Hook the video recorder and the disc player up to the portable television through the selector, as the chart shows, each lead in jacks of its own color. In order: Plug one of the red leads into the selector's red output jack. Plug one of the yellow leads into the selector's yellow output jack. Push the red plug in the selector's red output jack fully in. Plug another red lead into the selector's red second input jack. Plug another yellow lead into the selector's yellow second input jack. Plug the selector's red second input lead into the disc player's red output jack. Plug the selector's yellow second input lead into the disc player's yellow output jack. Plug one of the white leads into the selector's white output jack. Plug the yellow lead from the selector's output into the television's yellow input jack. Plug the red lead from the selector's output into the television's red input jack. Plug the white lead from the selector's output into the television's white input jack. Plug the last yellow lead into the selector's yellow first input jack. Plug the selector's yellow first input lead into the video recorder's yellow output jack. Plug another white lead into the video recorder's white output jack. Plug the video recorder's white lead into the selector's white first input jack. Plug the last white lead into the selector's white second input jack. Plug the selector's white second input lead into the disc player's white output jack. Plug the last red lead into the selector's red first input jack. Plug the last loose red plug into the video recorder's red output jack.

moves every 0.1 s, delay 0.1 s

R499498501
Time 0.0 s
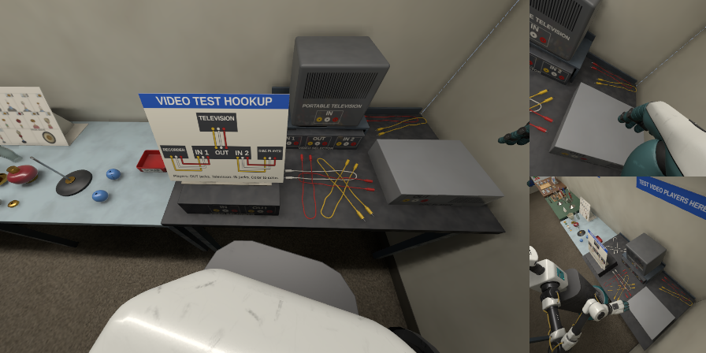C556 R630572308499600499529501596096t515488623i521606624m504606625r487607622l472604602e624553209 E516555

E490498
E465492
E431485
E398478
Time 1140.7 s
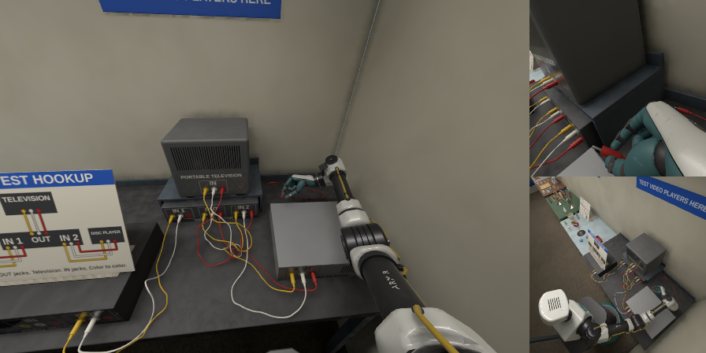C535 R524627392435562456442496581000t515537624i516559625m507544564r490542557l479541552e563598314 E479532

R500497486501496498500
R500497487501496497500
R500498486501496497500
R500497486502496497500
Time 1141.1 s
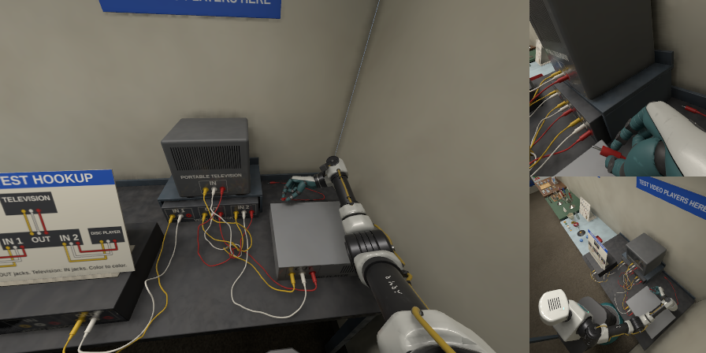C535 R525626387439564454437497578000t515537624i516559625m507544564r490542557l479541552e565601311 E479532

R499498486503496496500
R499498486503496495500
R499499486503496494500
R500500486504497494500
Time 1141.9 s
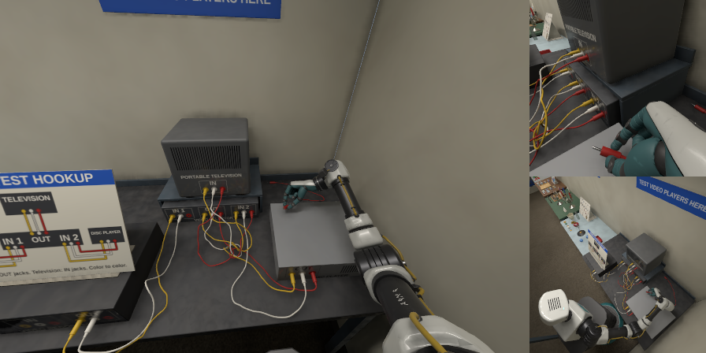C535 R525627377454576455430499571000t515537624i516559625m507544564r490542557l479541552e571607304 E479532

R499501486505497495500
R499500486504497495500
R499501486504497496500
R499500486504496496500
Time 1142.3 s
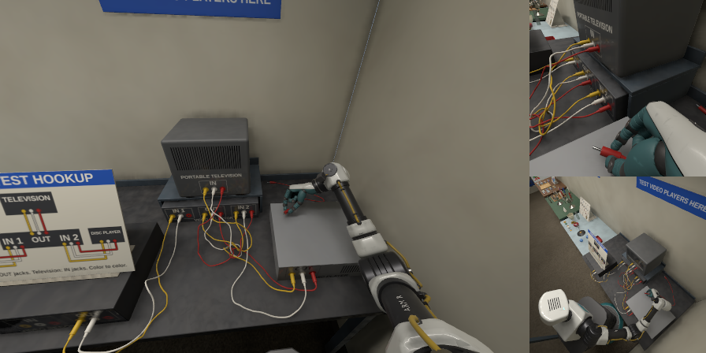C535 R525628373462582458427501568000t515537624i516559625m507544564r490542557l479541552e574609300 E479532

R500500487504496496500
R500500487504497496500
R500501486504497496500
R499500485504497497500
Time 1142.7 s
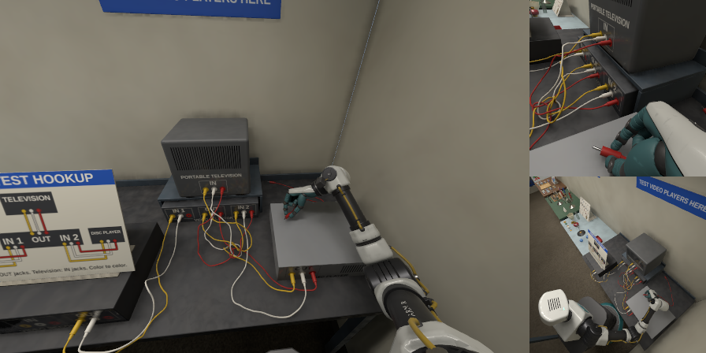C535 R526629368468586461424501565000t515537624i516559625m507544564r490542557l479541552e577611297 E479532

R499499486503498497500
R499499487502498497500
R500500487502498496500
R500500487502497497500
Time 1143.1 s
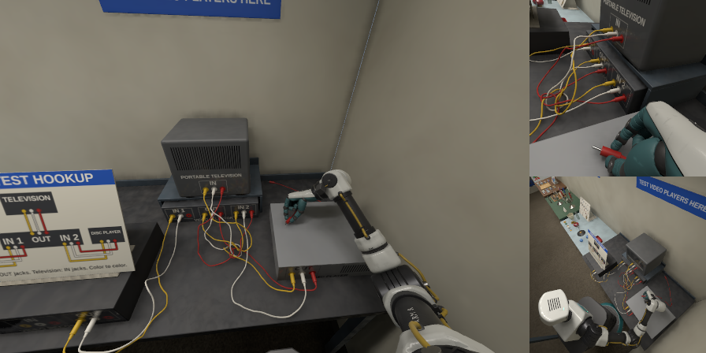C535 R526630363473589464422502562000t515537624i516559625m507544564r490542557l479541552e580612293 E479532

R500500488501498497500
R500499490501498498500
R500499492501499498500
R500498494t502506499i501493498m500500501r500500501l500500501
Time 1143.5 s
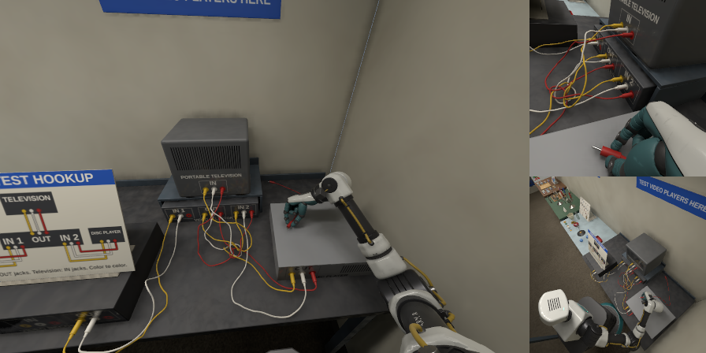C535 R526631359478591465420504560000t515537624i516559625m507544564r490542557l479541552e582612291 E479532

R499498496500500499500
hold
hold
hold
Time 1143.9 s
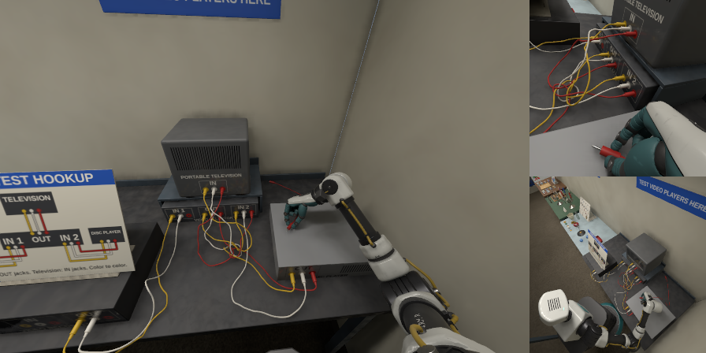C535 R526631357480592465420505559000t516537625i516559625m507544565r490542558l478541553e583612290 E479532

hold
hold
R500499499
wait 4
R498498497501500500500
R497498495501499499500
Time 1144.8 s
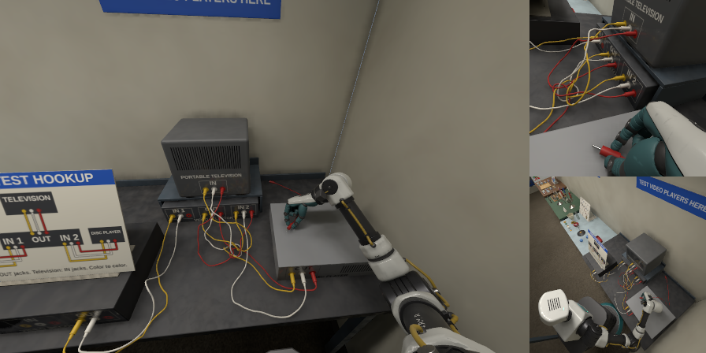C535 R526631357480592465420505559000t516537625i516559625m507544565r490542558l478541553e583612290 E479532

R495498492502499499500
R493498490502498499500t500506498
R493498489502498499500
R494498489501498499500
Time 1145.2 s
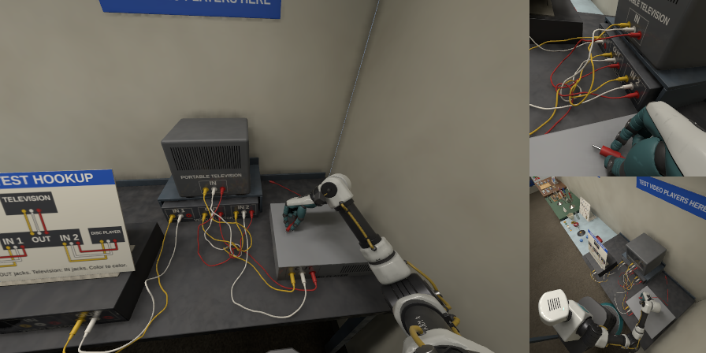C535 R525631355481592467419504558000t516537625i516559625m507544565r490542558l478541553e584613289 E479532

R494499489501498498500
R493499489502498498500
R492499490502498498500
R494499491501498498500
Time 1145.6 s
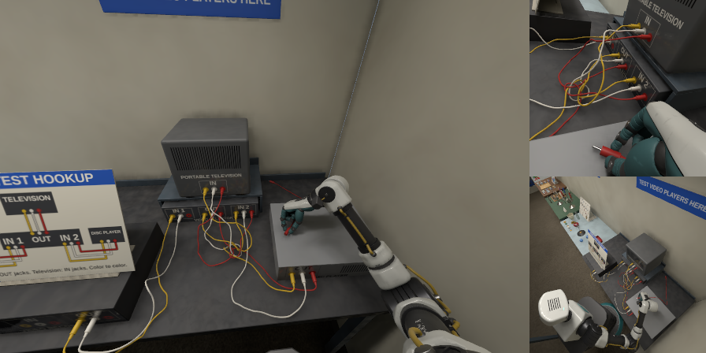C535 R523631351484593468417505556000t515537625i516559625m507544565r490542558l478541553e583614287 E479532

R495499493
R497499495500499499500
R498499497
hold
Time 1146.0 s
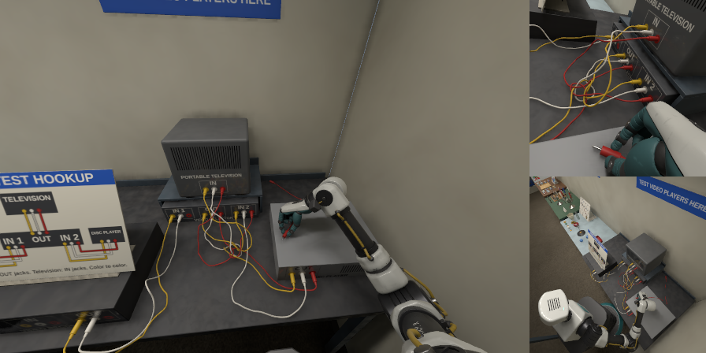C535 R521631349486594469416506555000t515537625i516559625m507544565r490542558l478541553e582616286 E479532

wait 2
Rt500503499i500496499
Rt500499500i500499500
Rt500498500i500502500
Rt500496500i500504500
Rt500492500i499507500m500500502r500500502l500500502
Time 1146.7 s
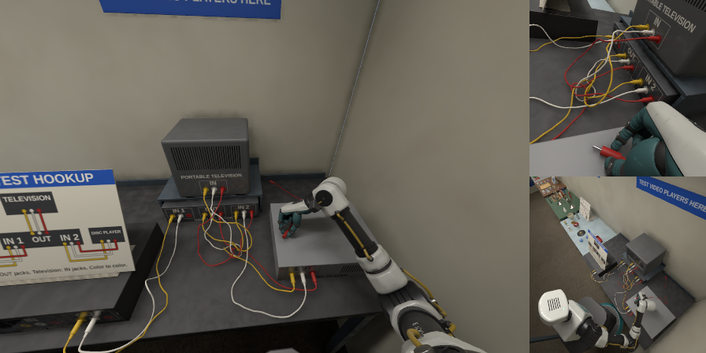C535 R521631349487594469416506554002t515535625i516560626m507544565r490542558l478541553e582616286 E479532

Rt500494500r500500503l500500503
Ri499505500m500500502r500501503l500500503
Ri499504500m500500502r500500502l501498503
Rm500498505r500500502l501498503
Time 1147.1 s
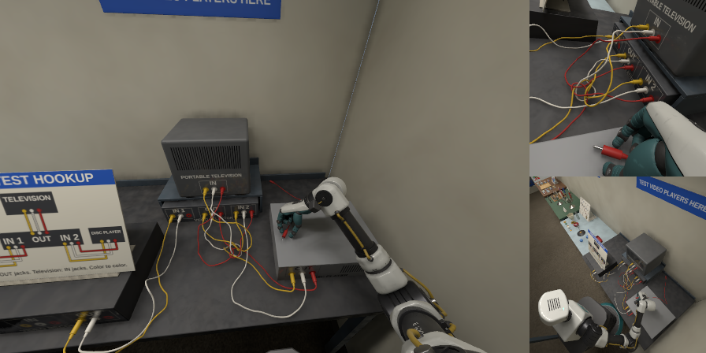C535 R521631349487594469416506554011t515529625i515565625m507544567r490542561l478541556e582616286 E479532

Rr500500502l501499503
Ri500502500m500499504r500500502l500500502
hold
Rr500499501
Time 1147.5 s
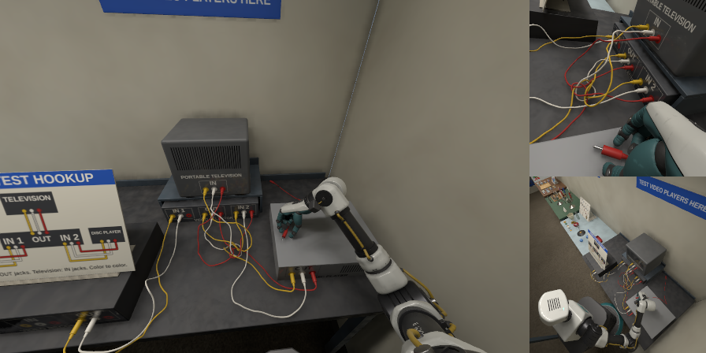C535 R521631349487594469416506554012t515529625i515568625m507542573r490542564l479539559e582616286 E479532

R500497500501500500500m499501501
R502492503502500499500i500500501r500499501
R505485508504500499500i500497501m500501501r500499501
R509480514505500498500i500496500
R513479519506500498500r500499501
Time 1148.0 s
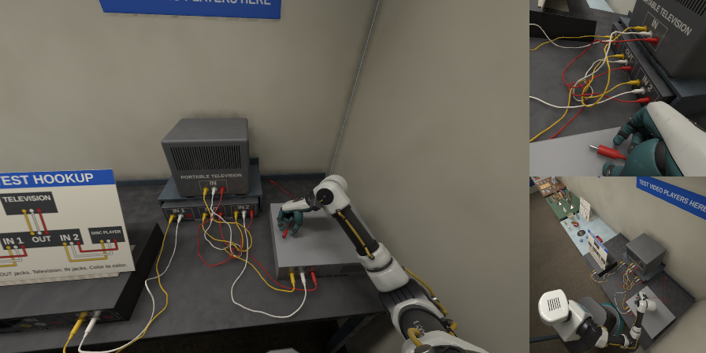C535 R522629350487595471416506555012t515528625i515568626m506543574r490541565l478539559e583615287 E479532

R518484525507500497500
R520491529508500497500
R522495531508500496500
R522497532508500496500
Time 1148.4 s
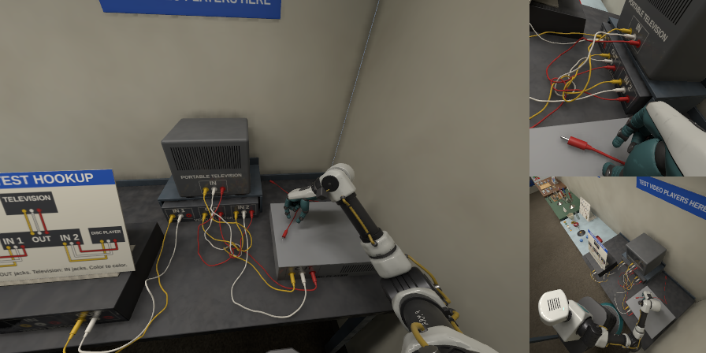C535 R529623360491598480416503555011t515528625i515565625m507543574r490540566l479539559e584610292 E479532

R522497532508500497500
R522498532508499497500
R523499532508500496500
R522502531508500496500
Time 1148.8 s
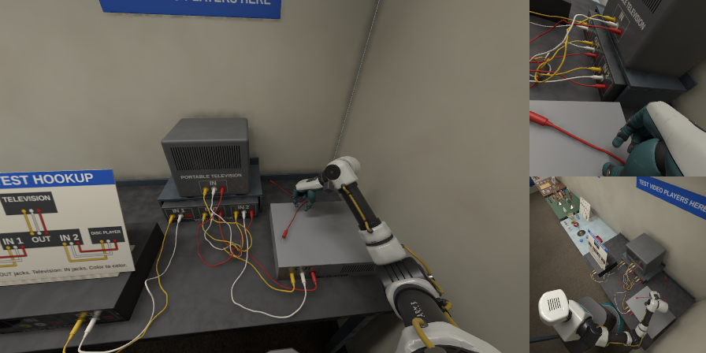C535 R538623374495599490416501555011t515528625i515565625m507543574r490540566l479539559e581607297 E479532

R522504530508500495500
R522505529507500495500
R520504527506500496500
R517504523506500497500
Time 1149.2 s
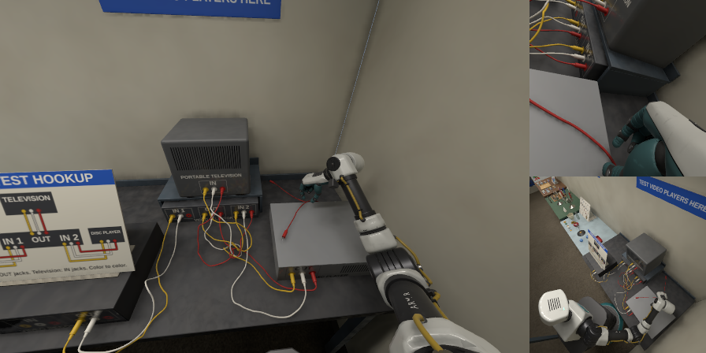C535 R548625387501600500416501555011t515528625i515565625m507543574r490540566l479539559e577605302 E479532

R512502517505500497500
R508500512504500497500
R504499506
hold
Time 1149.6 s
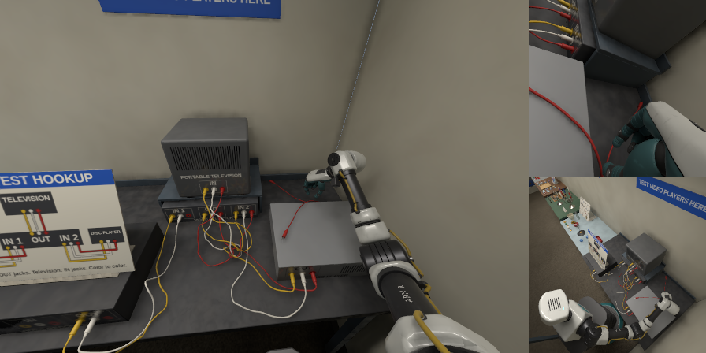C535 R554627395505600506416501555011t515528625i515565625m507543574r490540566l479539559e573603306 E479532

hold
hold
R503499500497500498500
R506501503494498497500
R509504506491496495500
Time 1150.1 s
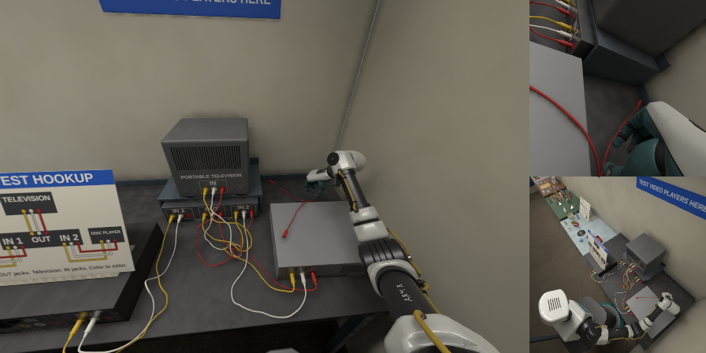C535 R555627396506600505416502555011t515528625i515565625m507543574r490540566l479539559e572602307 E479532

R511507506490495493500
R509510504491496493500
R507513501494498495500
R505512499
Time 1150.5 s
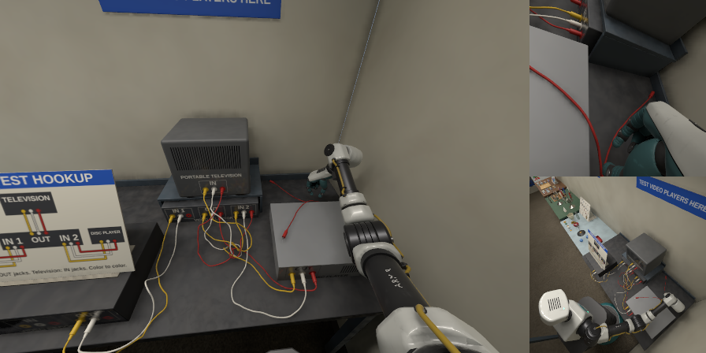C535 R560631398514599492414516548011t515528625i515565625m507543574r490540566l479539559e562593316 E479532

R502508498
R500503498
hold
hold
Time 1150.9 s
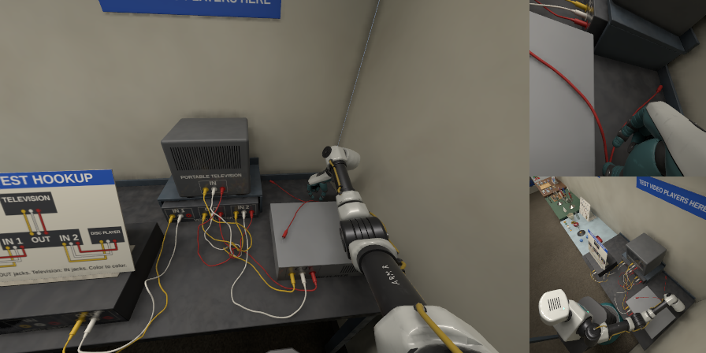C535 R560635398516598491414518548011t515528625i515565625m507543574r490540566l479539559e561594316 E479532

hold
hold
R500498498
R500497498
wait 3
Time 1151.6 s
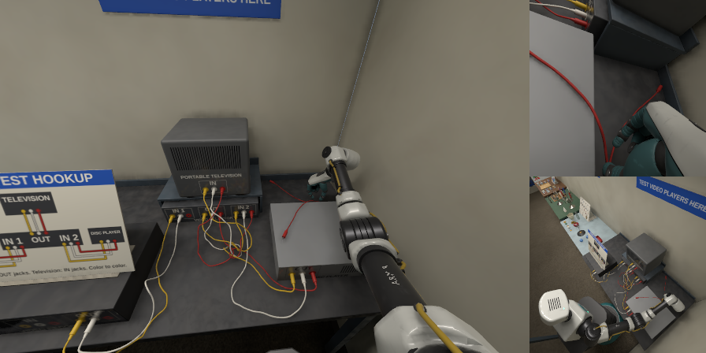C535 R561635399516598491414518548011t515528625i515565625m507543574r490540566l479539559e561594316 E479532

R500500497
R500503497
R501507497
R501509497500499500500
R501510497
